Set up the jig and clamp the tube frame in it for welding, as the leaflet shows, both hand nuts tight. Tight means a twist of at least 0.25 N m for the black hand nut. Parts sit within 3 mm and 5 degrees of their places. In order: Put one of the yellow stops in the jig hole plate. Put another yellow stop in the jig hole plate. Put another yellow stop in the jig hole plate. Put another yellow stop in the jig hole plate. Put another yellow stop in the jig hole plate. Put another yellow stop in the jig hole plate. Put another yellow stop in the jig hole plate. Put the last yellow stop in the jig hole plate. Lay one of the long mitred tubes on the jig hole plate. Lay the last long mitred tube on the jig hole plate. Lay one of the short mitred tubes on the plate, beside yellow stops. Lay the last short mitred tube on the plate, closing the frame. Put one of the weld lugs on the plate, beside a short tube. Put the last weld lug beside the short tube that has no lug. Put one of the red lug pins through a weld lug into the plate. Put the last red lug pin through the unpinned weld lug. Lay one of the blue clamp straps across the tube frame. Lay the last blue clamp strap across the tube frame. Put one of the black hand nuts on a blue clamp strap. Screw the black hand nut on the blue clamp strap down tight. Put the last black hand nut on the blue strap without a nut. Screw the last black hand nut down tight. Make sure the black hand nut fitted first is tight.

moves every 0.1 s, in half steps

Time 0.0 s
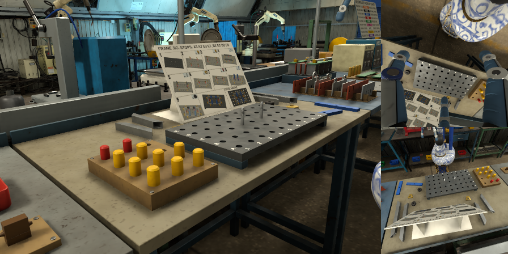C516 R611492441500600500417500445142t500418647i571541647m429541647e649438368

hold
B503504503
B510513510
B520525520
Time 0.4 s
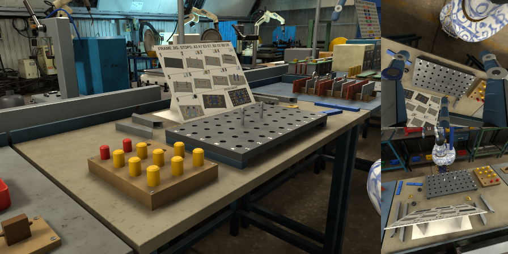C516 R605492440500600500418500443142t500418647i571541647m429541647e646438368

B528535529
B533542535
B535546538
B534546537
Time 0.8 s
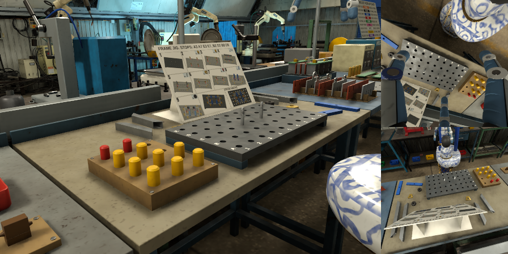C516 R575492437500600500424500435142t500418647i571541647m429541647e625438369

B530540532
B523530524
B515518515
hold
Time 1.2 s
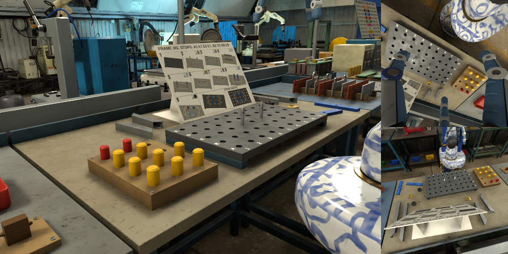C516 R557492433500600500428501431142t500418647i571541647m429541647e609438368

hold
hold
hold
R494504497500504500500t500502500i498499500m502499500
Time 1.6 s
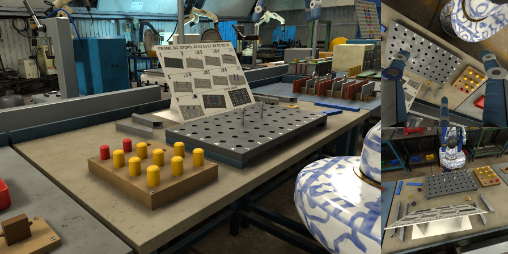C516 R557492433500600500428500431142t500418647i571541647m429541647e608438368

R491508495500508500500t500508500i493496500m507496500
R484514488500514500500t500512500i490494500m510494500
R478518485500518500500t500511500i491495500m509495500
R472522483500524500500t500508500i491495500m509495500
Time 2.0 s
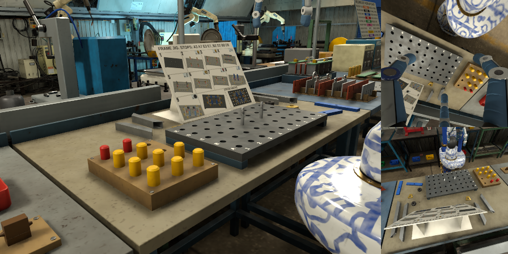C516 R554495431500600500420501439122t500431647i560534647m440534647e608438368

R465526479500528500500t500506500i491495500m509495500
R461532475500532500500t500505500i491495500m509495500
R459534473500536500500t500506500i491495500m509495500
R458536472499538501500t500507500i491495500m509495500
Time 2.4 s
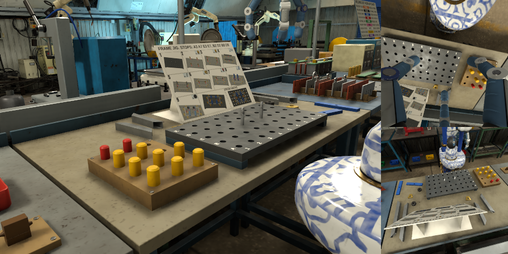C516 R546502425501600500408501461100t500439647i549528647m451528647e606438369

R455534472500538503500t500507500i491494500m509495500
R456534474500536503500t500508500i490494500m510494500
R456534474500536500500t500508500i490494500m510494500
R456536474500538500500t500508500i490494500m510494500
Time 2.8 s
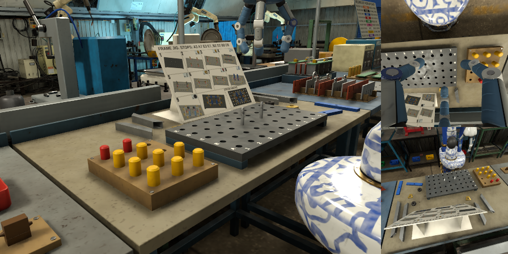C516 R538510420501600500401501486076t500449647i537521647m463522647e603437370

R454536474499538501500t500508500i489494500m511494500
R454536474500538503500t500511500i490495500m510494500
R454538477500538503500t500512499i495497499m505497499
R455538475499536501500t500513499i497498499m503498499
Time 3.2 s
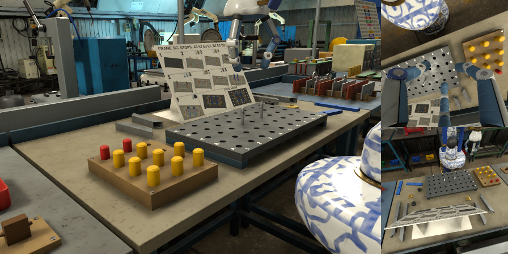C516 R528518414501600500401501514052t500462647i527516647m473516647e598437374

R458538475499536501500t500503499i495497498m505497498
R458536475500538500500t500507498i486492496m514492496
R456536474501538501500t500503501i500500501m500500501
R456536474500536503500t500506499i496498499m504498499
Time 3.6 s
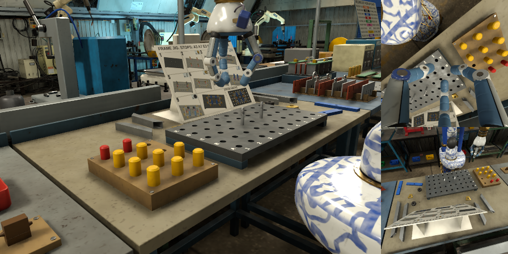C516 R519525409501600500408501540037t500469646i521512645m479512645e592437379

R455538472500538503500t500501501i507504502m493504502
R456542474499538501500
R455548472499536501500
R461558478500530500500
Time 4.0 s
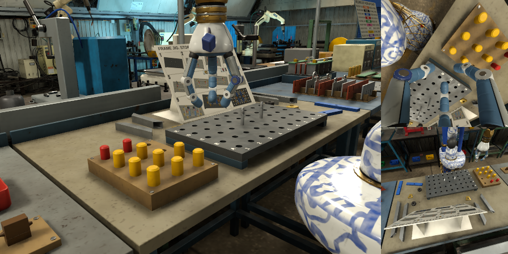C516 R510535403501600500422501562044t500470646i526515646m474515646e583438384

R465566482501524501500
R474564487500518503500
R484556491500512503500
R491542495499506501500
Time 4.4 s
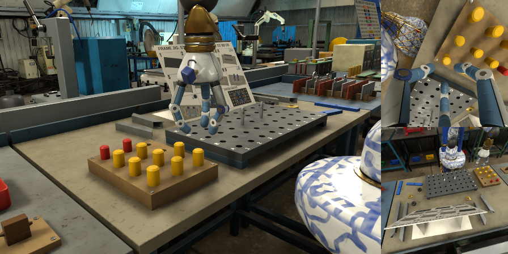C516 R506548400501600500430500571044t500470646i526515647m474515647e574441389

R493528496499504501500
R497514497
hold
hold
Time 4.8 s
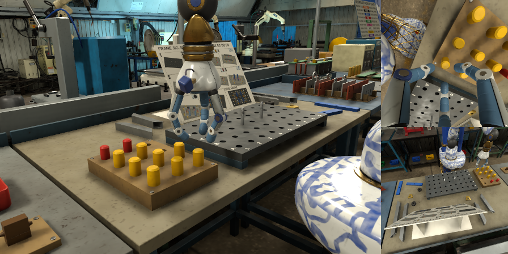C516 R505550399500600500431500572044t500470646i526515647m474515647e572442390

hold
R500508500
R500516500
R500526500
R497530500
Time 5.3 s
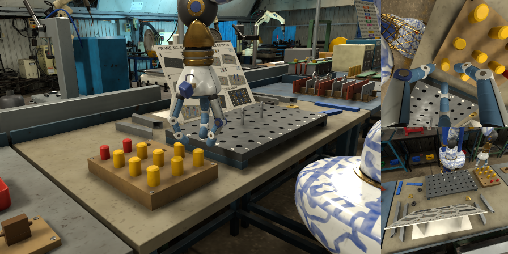C516 R505554399500600500431500572044t500470646i526515647m474515647e570442391

R497532500501498499500
R497532497
R500528497
R501524499
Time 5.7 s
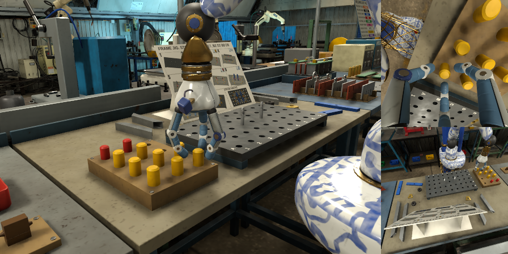C516 R504560399501600500430501572044t500470646i526515647m474515647e566444393

R500516500
R499510499
R500506500
hold
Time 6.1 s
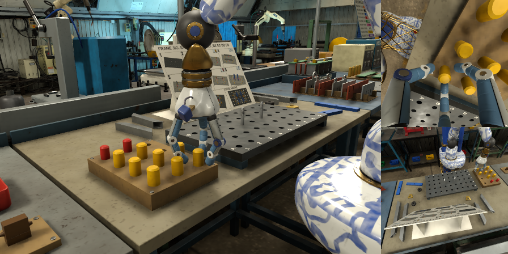C516 R504563399501600500430501572044t500470646i526515647m474515647e565445394

hold
hold
Rt500505500i496498500m504498500
hold
Rt500505500i496498500m504498500
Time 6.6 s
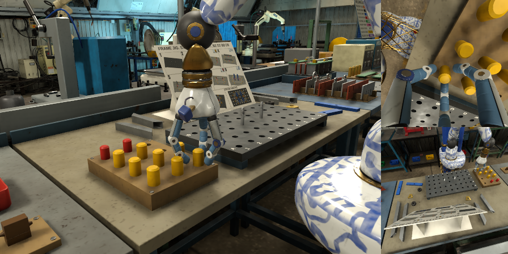C516 R504563399501600500430501572037t500474646i523513647m477513647e565445394

Rt500505500i496497500m504497500
Rt500505500i496497500m504497500
Rt500505500i496498500m504497500
Rt500505500i495498500m504498500
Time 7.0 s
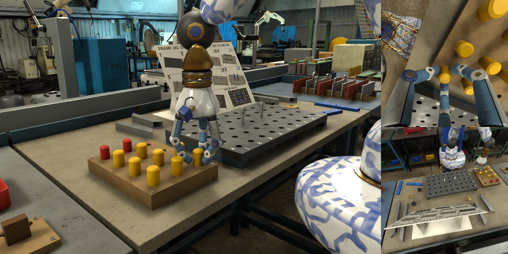C516 R504563399501600500430501572026t500480647i519511647m481510647e565445394

Rt500505500i495498500m505498500
Rt500501500i496497500m505498500
Rt500499500i500499500m505497500
Rt500502499i498498499m501499499
Rt500511496i488493494m510494494
Rt500517492i479488488m518490489
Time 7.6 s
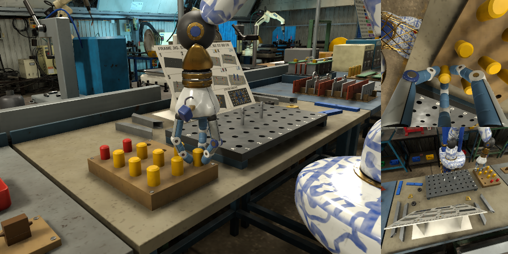C516 R504563399501600500430501572020t500482647i517510647m485508646e565445394

Rt500516492m518490489
hold
R500494500
R500488500i480487488
